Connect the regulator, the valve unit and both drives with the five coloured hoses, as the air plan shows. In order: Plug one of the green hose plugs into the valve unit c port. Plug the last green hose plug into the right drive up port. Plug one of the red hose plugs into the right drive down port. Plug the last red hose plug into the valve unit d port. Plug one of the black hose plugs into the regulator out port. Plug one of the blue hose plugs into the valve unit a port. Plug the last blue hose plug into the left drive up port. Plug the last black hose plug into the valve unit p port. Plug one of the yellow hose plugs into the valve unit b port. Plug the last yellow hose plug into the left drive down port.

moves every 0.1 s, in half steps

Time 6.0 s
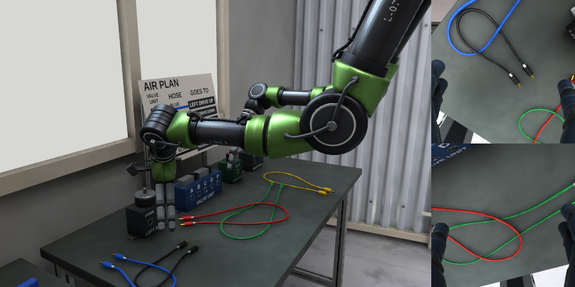C515 R523593542498600500577501564126t500425646i512574647m488574647e605525499 L467593447499600501485499599126t500575645i512426647m488426647e549528394

R501498498t500501500i500499500m500499500 L501498498t500499500i500501500m500501500
R513502499502492501500t500509500i500491500m500491500 Lt500491500i500509500m500509500
R529506495507480504500t500512500i500488500m500488500 Lt500488500i500512500m500512500
R555512493512462508500t500511500i500489500m500489500 Lt500489500i500511500m500511500
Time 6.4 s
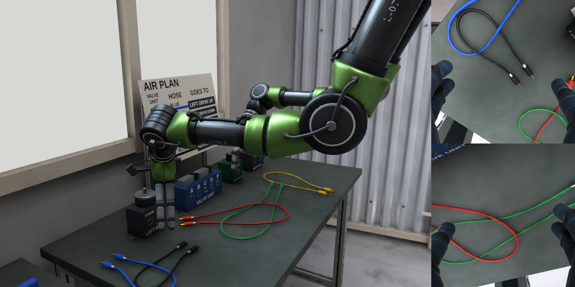C515 R526594542497600502572501569111t500435646i512563647m488563647e606526499 L466593447499600501485499599112t500565646i512436647m488436647e549527394

R580518490517444511500t500510499i500490499m500490499 Lt500489500i500511500m500511500
R600524489521430511500t500511500i500489500m500489500 Lt500489500i500511500m500511500
R613528488526420512500t500511500i500489500m500489500 Lt500489500i500511500m500511500
R617530486531416508500t500512500i500488500m500488500 Lt500489500i500511500m500511500
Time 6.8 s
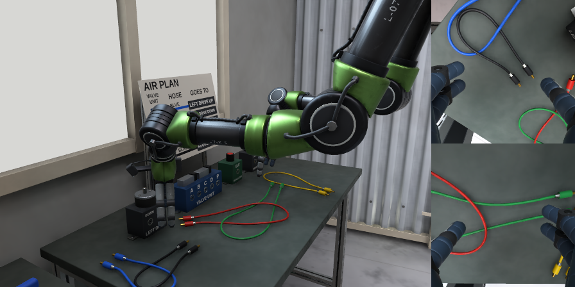C515 R543598541486598512538494592086t500448646i512551647m488551647e617530492 L467592447499600501485499599087t500552646i512449647m488449647e549527394

R620532488531414504500t500511500i500489500m500489500 Lt500489500i500511500m500511500
R621532486531412496500t500511500i500489500m500489500 Lt500489500i500511500m500511500
R623532487530412491500t500511500i500488500m500488500 Lt500489500i500511500m500511500
R623532487530412484500t500512500i500488500m500488500 Lt500489500i500512500m500512500
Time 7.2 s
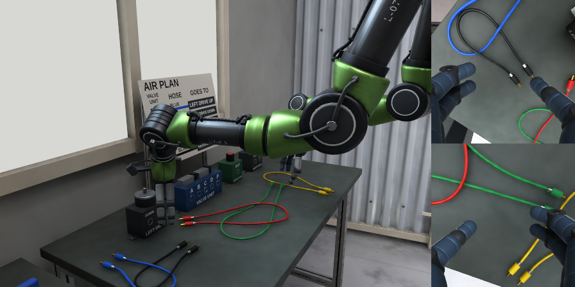C515 R564603539478595520486476596059t500461646i512537647m488537647e629533482 L467592447499600501485499599060t500539646i512462647m488462647e548527394

R625532488527412477500t500505499i500496499m500496499 Lt500496499i500504499m500504499
R623532487523412472500t500518495i500486497m500486497 Lt500483496i500513498m500513498
R622532489521414468500t500504499i500497499m500497499 Lt500495499i500504499m500504499
R617530488517418466500t500515497i500488498m500488498 Lt500484496i500513498m500513498
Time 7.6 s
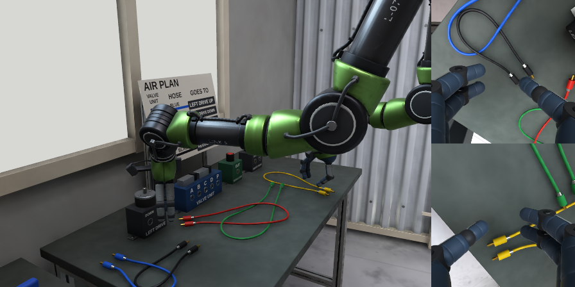C515 R585609537480595523437470572037t500474643i512527645m488527645e637533472 L467592447499600501485499599039t500527644i512471646m488471646e548527394

R611528491516422468500t500494502i500503501m500503501 Lt500504502i500498501m500498501
R594524492513434473500t500494502
R573518495510448478500i500506502
R547512497506466483500i500503501m500503501
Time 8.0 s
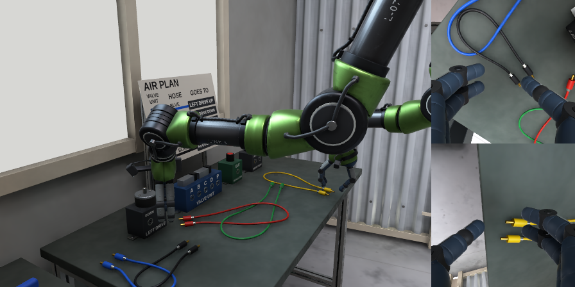C515 R601613536486596523411478540043t500469645i512530646m488529646e643532465 L467592447499600501485499599043t500530646i512470647m488470647e548527394

hold
R510502499502494497500 Lt500501500
hold
hold
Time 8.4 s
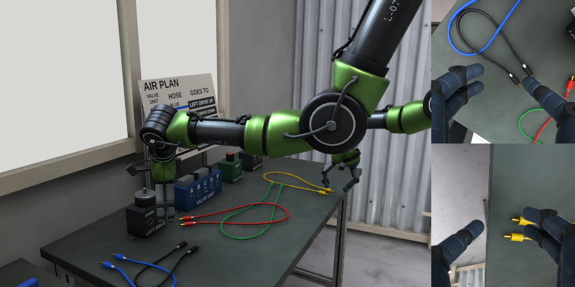C515 R602614536487597523409480535045t500469645i512530647m488531647e644532464 L466592447499600501485499599045t500532646i512470647m488470647e548527394

hold
hold
hold
L504498498
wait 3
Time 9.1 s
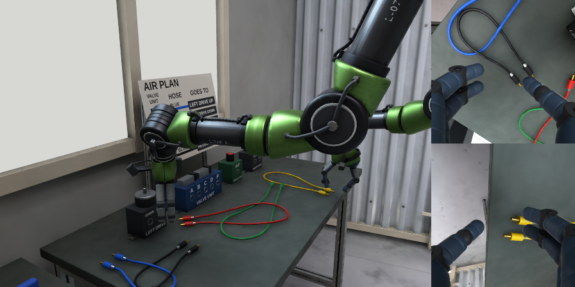C515 R602614536488596523409480536045t500469645i512530647m488531647e644532464 L467592447499600501485499599045t500532646i512470647m488470647e549527394

B501500500
B506500500
B515499500
B526498500
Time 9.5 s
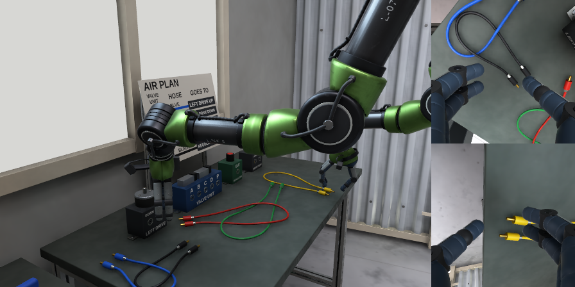C515 R600613538487596523409479536045t500469645i512530647m488531647e641532465 L464592448499600501485499599045t500532646i512470647m488470647e546527395

B536497499
B545497499
B551497499
B554497500
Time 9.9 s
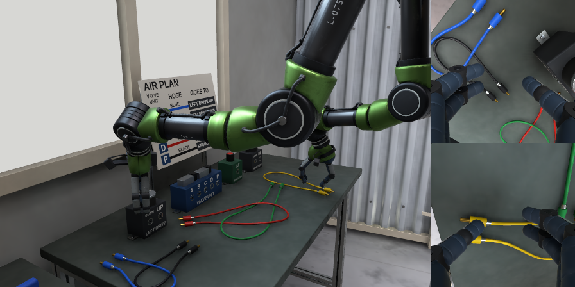C515 R583614550488596523409480536045t500469645i512530647m488531647e627532475 L447592461499600501485499599045t500532646i512470647m488470647e531527406

B555497500
B555496499
B552496499
B548497499
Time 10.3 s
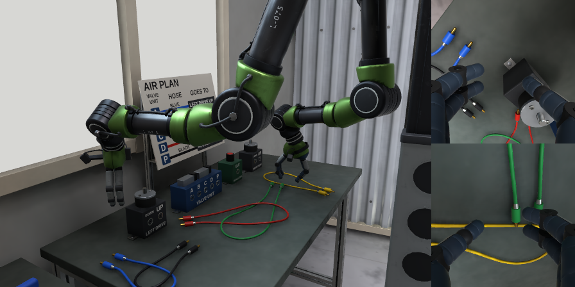C515 R567614561488596523409480536045t500469645i512530647m488531647e608532488 L431593472499600501485499599045t500532646i512470647m488470647e513528419

B541498500
L504496498 B533498500
B523498500
B513499499
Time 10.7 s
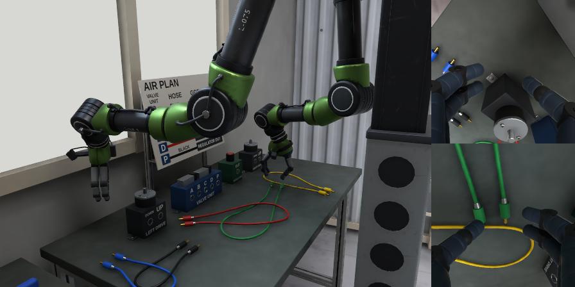C515 R554614570488597523409480536045t500469645i512530647m488531647e596532496 L418593481499600501485499599045t500532646i512470647m488470647e501528427

hold
hold
hold
hold
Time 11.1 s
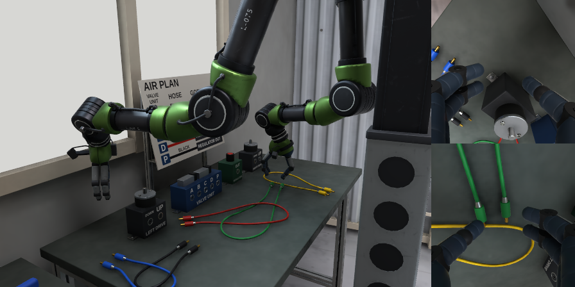C515 R555613570487596523409479536045t500469645i512530647m488531647e595532497 L419592481499600501485499599045t500532646i512470647m488470647e500528428

hold
hold
hold
R504498498
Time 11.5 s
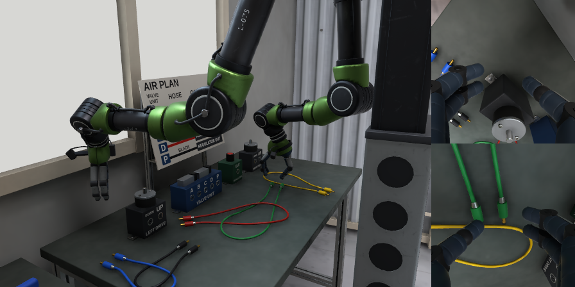C515 R554614570488597523409480536045t500469645i512530647m488531647e595532497 L418592482499600501485499599045t500532646i512470647m488470647e499527428

hold
hold
hold
hold
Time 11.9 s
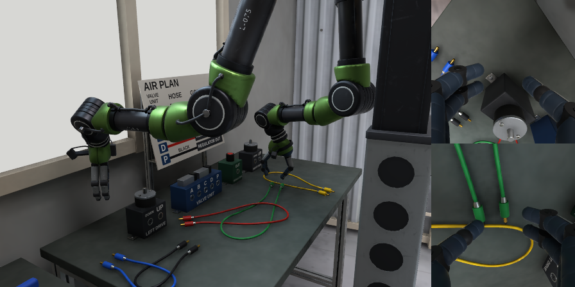C515 R554613570488596523409480536045t500469645i512530647m488531647e595532497 L418592481499600501485499599045t500532646i512470647m488470647e500528428

R495508504492500495500t500504500i500496500m500496500
R493520507482500491500t500505500i500495500m500495500
R488532511473498487500t500505500i500495500m500495500
R487540513468498484500t500505500i500495500m500495500
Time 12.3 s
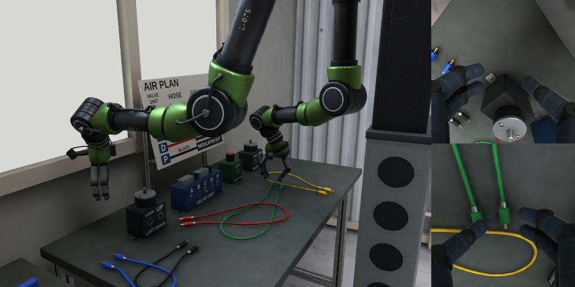C515 R553617571493599513408489537035t500474645i512526647m488526647e591533503 L418592481499600501485499599045t500532646i512470647m488470647e500528428

R489538510473498487500t500505500i500495500m500495500
R494536506480500490500t500506498i500495499m500495499
R499530502490500493500t500502500i500498500m500498500
R500526500493500496500t500506498i500495499m500495499
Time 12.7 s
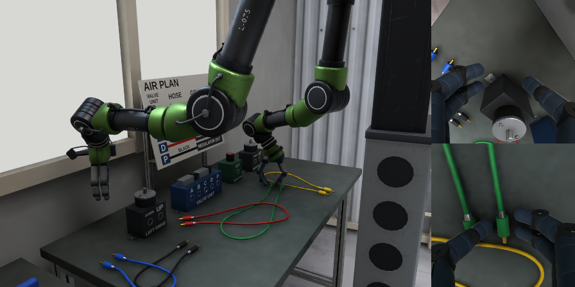C515 R552624572500600501407499538026t500479645i512521646m488521646e583533514 L418592482499600501485499599045t500532646i512470647m488470647e500528428

R501516498t500498501i500501500m500501500
Rt500498501i500501501m500500501
Rm500502501
Rt500501501i500498501m500498501
Rt500503501i500496501m500496501
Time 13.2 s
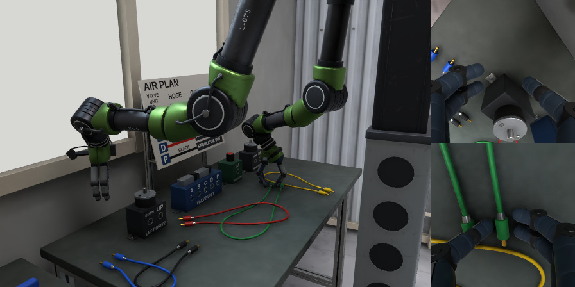C515 R551625572500600500407500538023t500480645i512519646m488520646e581533515 L418592481499600501485499599045t500532646i512470647m488470647e500527428

hold
Rt500504500i500495500m500495500
Rt500505500i500495500m500494500
Rt500505500i500495500
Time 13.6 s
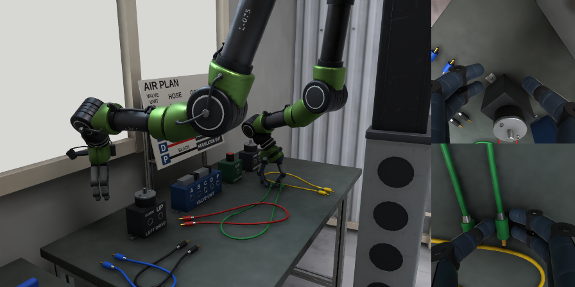C515 R551625572500600500407500538015t500483645i512515647m488515647e581533515 L418592481499600501485499599045t500532646i512470647m488470647e500528428

Rt500505500i500495500m500495500
Rt500499500i500495500m500499500
Rt500501500i500499500
Rt500510496i500493497m500492497
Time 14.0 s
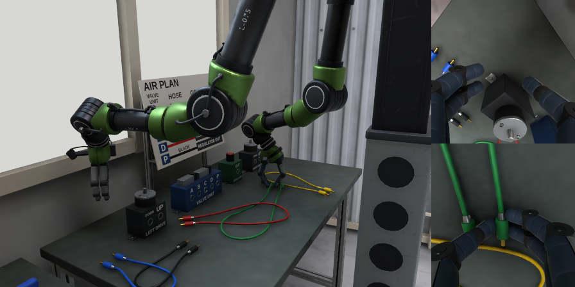C515 R551624572500600500407500538011t500484645i512512647m488513647e581533515 L418592481499600501485499599045t500532646i512470647m488470647e500528428

Rt500520491i500487494m500486494
Rt500526486i500482491m500481491
Rt500524488
Rt500523488
hold
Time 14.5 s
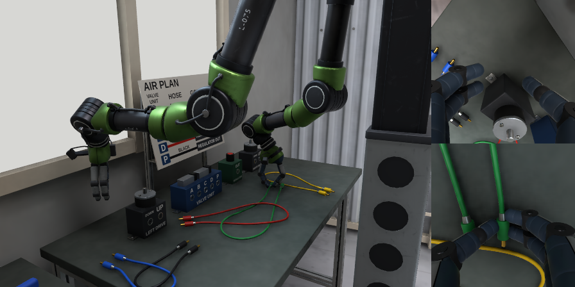C515 R551625572500600500407500538007t500487644i512510646m488512646e581533515 L418592481499600501485499599045t500532646i512470647m488470647e500528428

hold
R504492498508500505500
R503476495520500510500
R496456488530492517500
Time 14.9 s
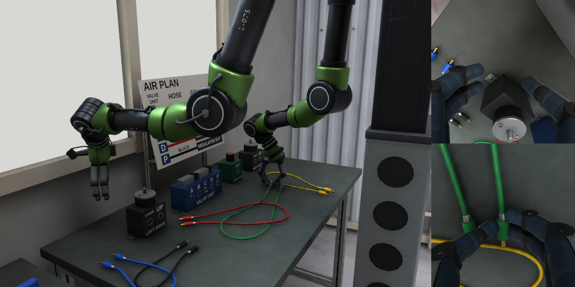C515 R551623572496600507407494537007t500487644i512510646m488512646e584533512 L418592482499600501485499599045t500532646i512470647m488470647e500528428

R483442475535482520500
R459442454530460517500
R436450434522440510500
R417460422515426503500
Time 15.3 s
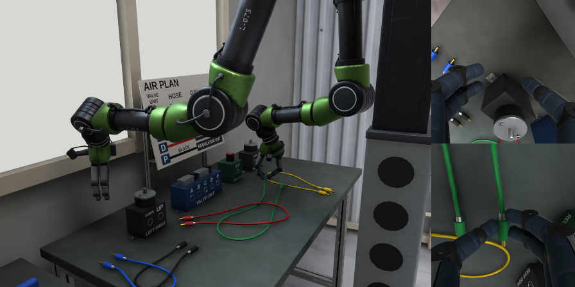C515 R543613564484597520402482511007t500487644i512510646m488512646e596532500 L418592481499600501485499599045t500532646i512470647m488470647e500528428

R409468417512420500500
R407474415509418497500
R407482415506416494500
R408492414504418491500
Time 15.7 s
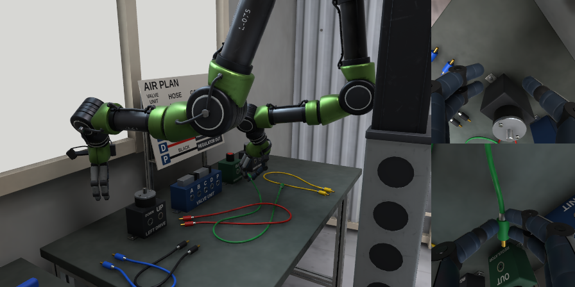C515 R527609549478596516409485462007t500487644i512510646m488512646e602532502 L418592482499600501485499599045t500532646i512470647m488470647e500527428

R407502415502418487500
R407510415498418484500
R407516423492420483500
R411520442486432481500
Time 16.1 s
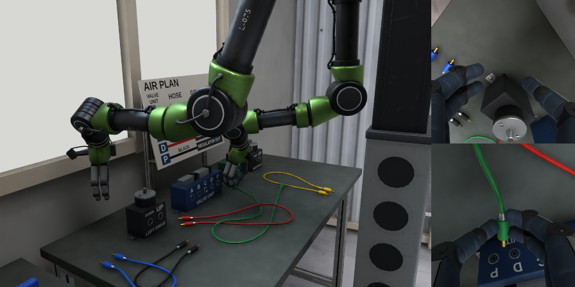C515 R513611536481598507432492427007t500487644i512510646m488512646e594533508 L418592481499600501485499599045t500532646i512470647m488470647e500528428

R416524467482448481500
R432522494482468481500
R449518512485484483500
R471510515490496489500
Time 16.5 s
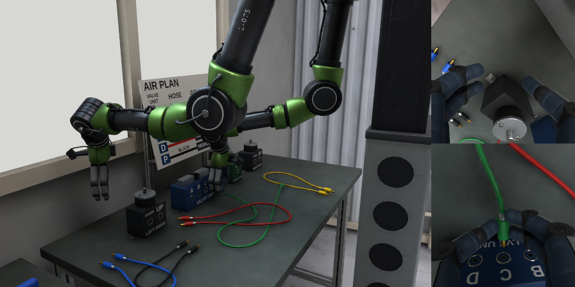C515 R499615533494600492451491413007t500487644i512510646m488512646e578533510 L418592481499600501485499599045t500532646i512470647m488470647e500528428

hold
hold
hold
hold
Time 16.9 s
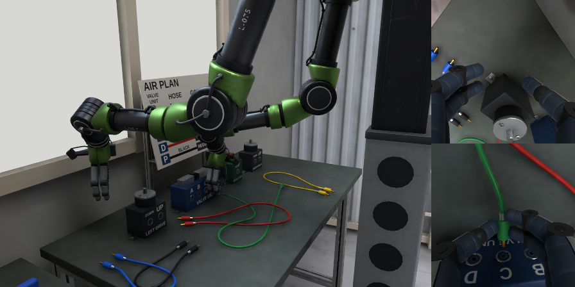C515 R499615533495599491450490414007t500487644i512510646m488512646e574532511 L418592481499600501485499599045t500532646i512470647m488470647e500528428

hold
hold
hold
R498500503
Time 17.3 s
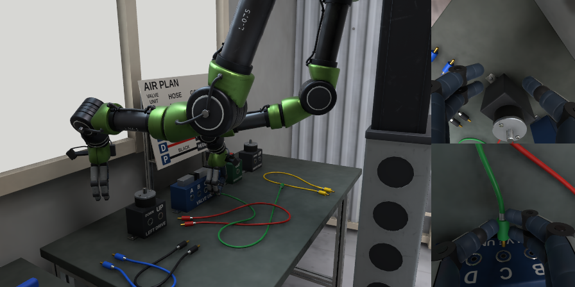C515 R499615534495600491450490414007t500487644i512510646m488512646e574532511 L418592481499600501485499599045t500532646i512470647m488470647e500528428

R494500506500498500500
R491498511
R489498510
R489498510
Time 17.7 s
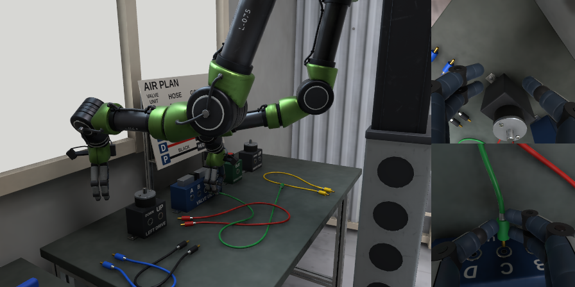C515 R497615535496600491451490413007t500487644i512510646m488512646e572532511 L418592481499600501485499599045t500532646i512470647m488470647e500528428

R490498508
R490498508
R491498506
R491500506
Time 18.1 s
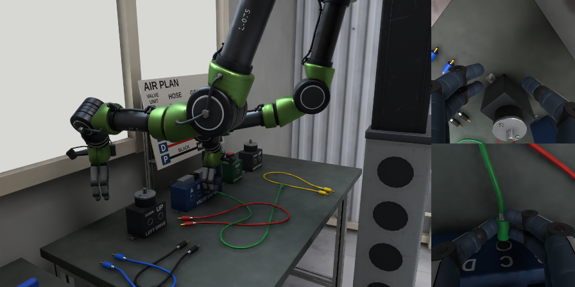C515 R495615536495600491451490413007t500487644i512510646m488512646e570532512 L418592481499600501485499599045t500532646i512470647m488470647e500528428

R491500506
R490498508
R487498508
hold
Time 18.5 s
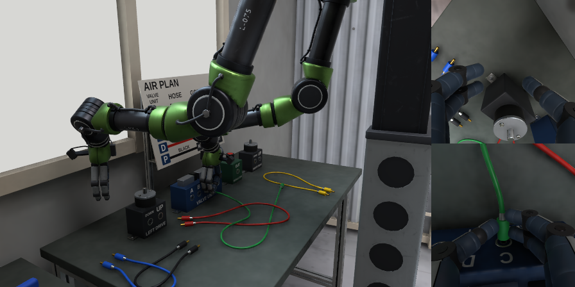C515 R493615537496600491451490413007t500487644i512510646m488512646e568531512 L418592481499600501485499599045t500532646i512470647m488470647e500528428

R494498506500500500500
R495498504
hold
hold
R489496510
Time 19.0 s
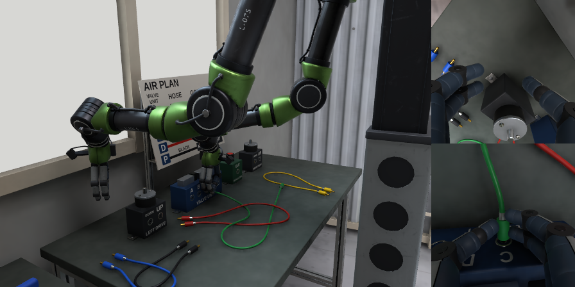C515 R493616537496600491451490413007t500487644i512510646m488512646e567531512 L418592481499600501485499599045t500532646i512470647m488470647e500528428

R481494514
R475494517
R470492521
R468494520
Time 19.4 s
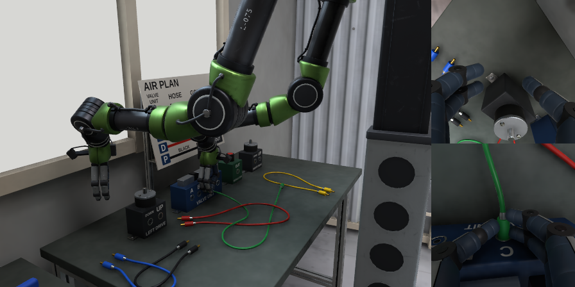C515 R492615539498599490451490413007t500488644i512511646m488513646e565531513 L418592481499600501485499599045t500532646i512470647m488470647e500527428

R470494521
hold
R472494517
R480496513
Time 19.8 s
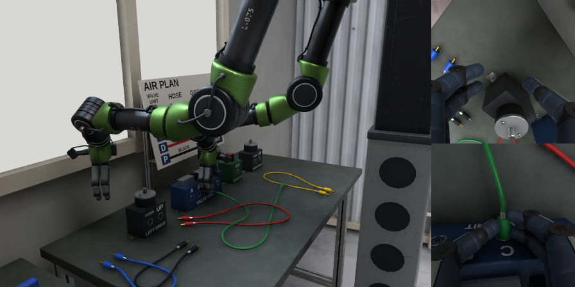C515 R492615539498599490452490413007t500489643i512512646m488513646e564530513 L419592481499600501485499599045t500532646i512470647m488470647e500527428

R488498507
R497498501
R502500497
R505502496
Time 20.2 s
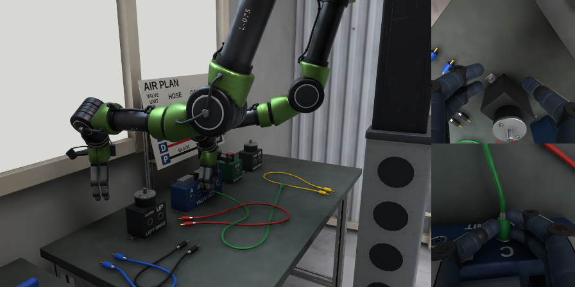C515 R492615538496600491452490413007t500488644i512512646m488513646e566531513 L418592482499600501485499599045t500532646i512470647m488470647e499527428

R506502494
hold
hold
hold
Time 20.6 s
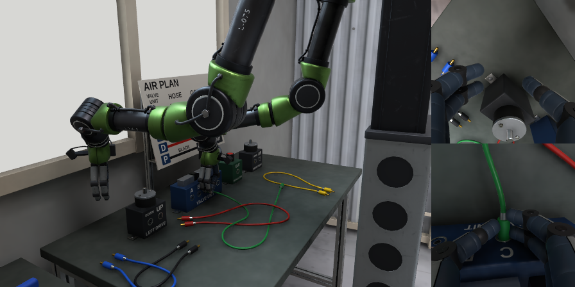C515 R492615538496600491451490413007t500488644i512511646m488513646e567531513 L418592482499600501485499599045t500532646i512470647m488470647e500528428

hold
R504500498t500521490
Rt500514493i500488494m500487494
Rt500501499i500499498m500498498
R504500498t500492501i500507500m500506500
Rt500491502i500509501m500508501
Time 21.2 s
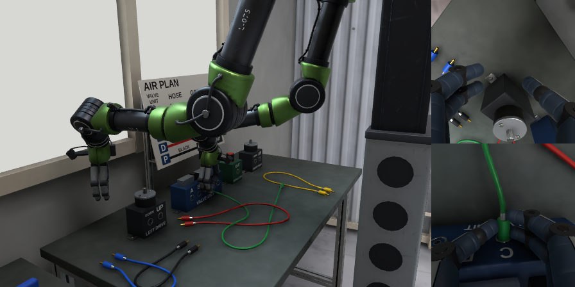C515 R492615538496600491451490413011t500486644i512513645m488514646e567531513 L418592481499600501485499599045t500532646i512470647m488470647e500528428

Rt500491502i500509501m500508501
Rt500496501i500504501m500504501
R501496498m500501500
R506480499
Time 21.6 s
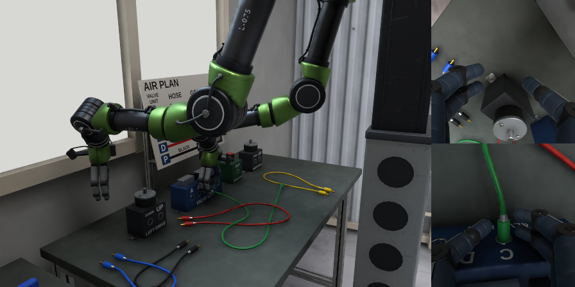C515 R492615538496600491451490413025t500478646i512521647m488521647e567531513 L418592481499600501485499599045t500532646i512470647m488470647e500528428

R512462496502500504500t500496500i500504500m500504500
R530444484513502516500t500490500i500510500m500510500
R552438475525506528500
R585446484527526532500
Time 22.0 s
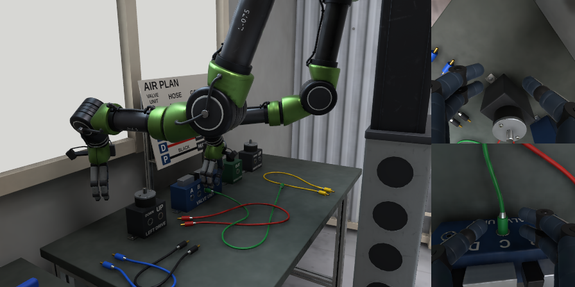C515 R496608536488599498451492413040t500471646i512528647m488528647e578533510 L418592481499600501485499599045t500532646i512470647m488470647e500528428

R608464506521548530500
R621484531509568523500
R623498549501576517500
R620506557494580513500
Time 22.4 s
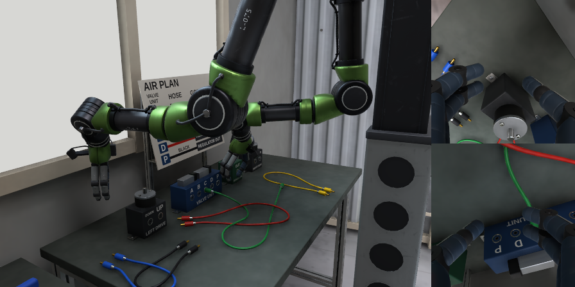C515 R515603540475596512426489434045t500468646i512530647m488531647e599532507 L418592481499600501485499599045t500532646i512470647m488470647e500528428

R621512560491582511500
R620516557490582508500
R620520557491580506500
R619526556492580502500
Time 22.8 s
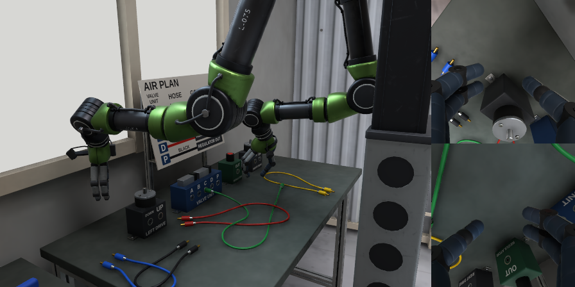C515 R536606551477596518404481478045t500468646i512530647m488531647e607530499 L418592482499600501485499599045t500532646i512470647m488470647e500528428

R617532555492578502500
R608532551493574500500
R596530546494566498500
R576524538497554498500
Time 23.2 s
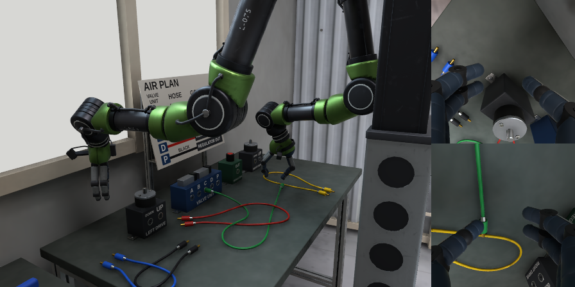C515 R555611561485596522405480523045t500468646i512530647m488531647e602530491 L418592481499600501485499599045t500532646i512470647m488470647e500527428

R556518527498540499500
R533510515
R516504508501510498500
hold
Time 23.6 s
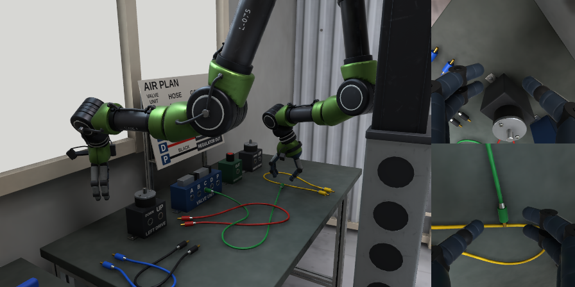C515 R562614565489597523410481539045t500468646i512530647m488531647e599531490 L418592481499600501485499599045t500532646i512470647m488470647e500528428

hold
R501500498
R501500498498500499500t500504500i500495500m500496500
R499508504491496496500t500505500m500495500
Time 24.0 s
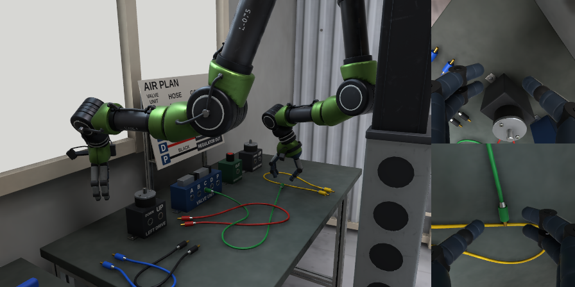C515 R562614565491597523410482540042t500470646i512528647m488529647e599531491 L418592481499600501485499599045t500532646i512470647m488470647e500528428

R498516511483494494500t500505500i500495500m500495500
R494528517474492488500t500505500i500495500m500495500
R494536520469492485500t500501500i500499500m500499500
R494538517473492487500t500507498i500494499m500494499
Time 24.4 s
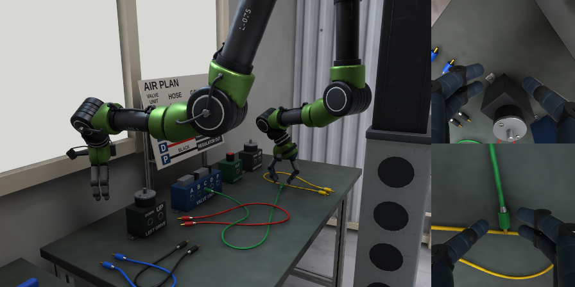C515 R561619567497600508407494538032t500475645i512524647m488525647e592533500 L418592481499600501485499599045t500532646i512470647m488470647e500527428

R498534511479496491500t500503500i500498500m500497500
R501530503488498497500t500507498i500494498m500494498
R501526498492500497500t500499501i500500501m500500501
R501516498i500501501m500500501
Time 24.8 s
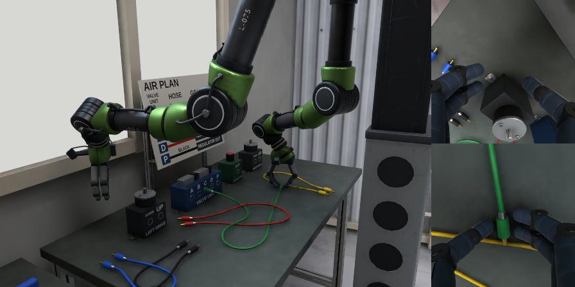C515 R561624568500600500407500537024t500479645i512520646m488521646e587533507 L418592482499600501485499599045t500532646i512470647m488470647e500528428

Ri500502501
Rm500501500
Rt500504500i500496500m500496500
Ri500495500m500495500
Rt500505500
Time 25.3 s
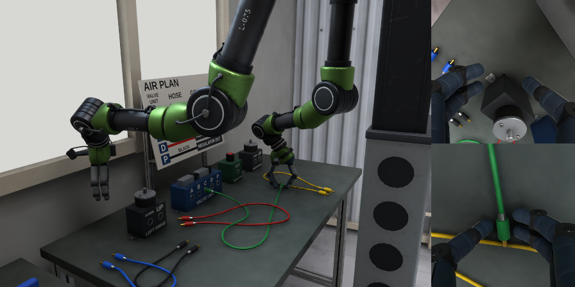C515 R561624568500600500407500537021t500480645i512518647m488518647e587533508 L418592481499600501485499599045t500532646i512470647m488470647e500527428

Rt500505500i500495500m500495500
Ri500495500m500495500
Rt500505500i500495500m500495500
Rt500505500i500495500m500495500
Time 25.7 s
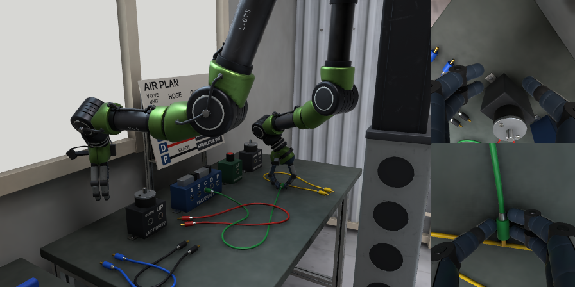C515 R561624568500600500407501537012t500484645i512513647m488514647e587533508 L418592481499600501485499599045t500532646i512470647m488470647e500528428

Rt500499500i500495500m500501500
Rt500505498i500497498m500496498
Rt500514493i500490495m500489495
Rt500523488i500485492m500482492
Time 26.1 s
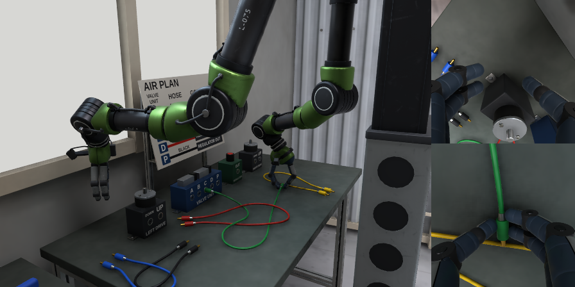C515 R561625568501600500407501537009t500486645i512511646m488512646e587533508 L418592481499600501485499599045t500532646i512470647m488470647e500528428

Rt500524488i500482492m500481492
hold
hold
R497500483
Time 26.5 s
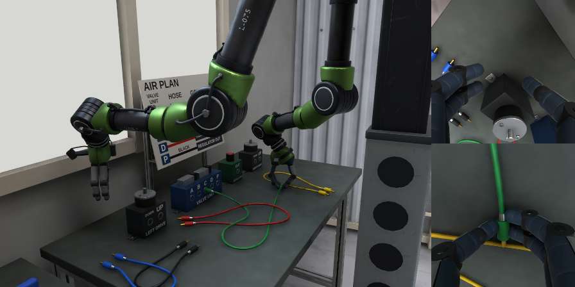C515 R561625568500600500407500537007t500487644i512510646m488512646e587533508 L418592481499600501485499599045t500532646i512470647m488470647e500528428

R489496469502500501500
R486486460509500504500
R487474461519498508500
R491458473528494511500
